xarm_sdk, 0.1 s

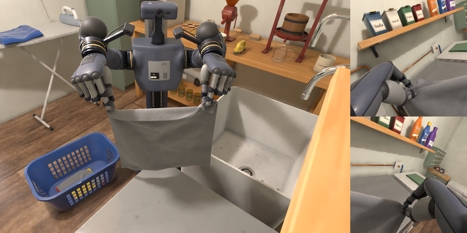R 789 -184 1158, 42 24 -87, 90 -24 37, 0, tips 18 36 125, 17 51 126, 6 45 63, -10 43 56, -22 41 51. L 789 70 1158, 48 -22 -85, -87 -24 -43, 0, tips 19 -36 125, 17 -52 126, 6 -45 63, -10 -43 56, -22 -42 51. Camera 1228 -97 1470, -77 14 -62, 15 99 4
right.set_servo_cartesian([788.6, -184.1, 1157.6, 157.0, -18.6, 82.9])
right.set_gripper_position(0)
right.move_thumb(17.7, 35.7, 125.2)
right.move_index(16.6, 51.3, 125.6)
right.move_middle(6.3, 44.9, 62.7)
right.move_ring(-10.0, 42.7, 55.8)
right.move_little(-21.7, 41.5, 50.9)
left.set_servo_cartesian([788.9, 69.7, 1157.6, -152.8, -18.0, -83.8])
left.set_gripper_position(0)
left.move_thumb(18.5, -36.1, 124.9)
left.move_index(17.2, -51.8, 125.7)
left.move_middle(6.0, -45.0, 62.9)
left.move_ring(-10.4, -43.1, 56.1)
left.move_little(-22.0, -42.0, 50.9)

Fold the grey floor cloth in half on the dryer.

right.set_servo_cartesian([788.4, -184.7, 1157.8, 157.0, -18.5, 82.9])
right.move_thumb(17.5, 60.6, 115.8)
right.move_index(21.5, 27.0, 114.7)
right.move_middle(6.3, 44.9, 62.6)
right.move_ring(-10.0, 42.7, 55.9)
right.move_little(-21.3, 41.5, 50.9)
left.set_servo_cartesian([788.8, 70.2, 1157.9, -152.8, -17.9, -83.8])
left.move_thumb(17.9, -60.4, 115.0)
left.move_index(20.5, -29.9, 115.8)
left.move_middle(6.0, -45.0, 62.8)
left.move_ring(-10.5, -43.4, 55.9)
left.move_little(-21.6, -42.0, 50.9)
